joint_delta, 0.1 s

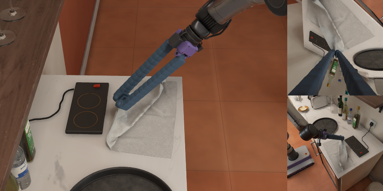R joints 67 52 83 59 54 44, 627 -685 1041, 69 16 -71, -40 90 -19, 2. Torso joints 266. Camera 508 482 2085, 3 -75 -66, -100 -3 -1

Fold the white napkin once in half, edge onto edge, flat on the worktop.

R533512514561551360502
